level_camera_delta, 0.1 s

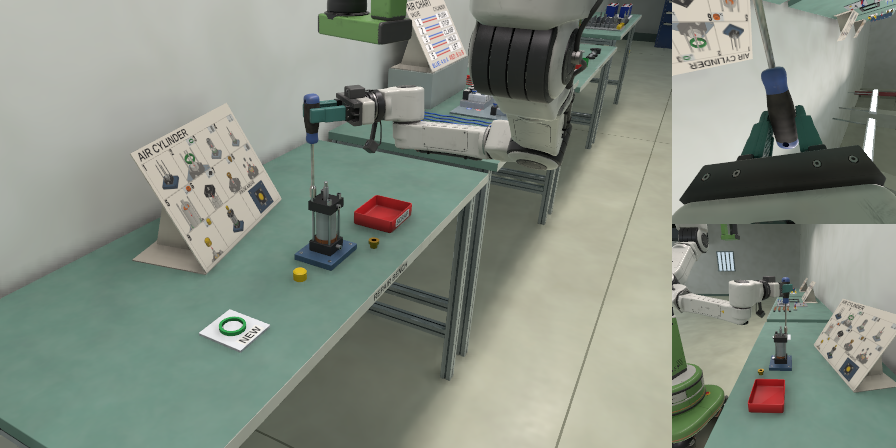R -48 342 1189, -92 0 -39, 39 0 -92, 33. Base. Camera 684, 0 45 89, 100 -1 0

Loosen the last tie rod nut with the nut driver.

R500492500500500500468 B500500500
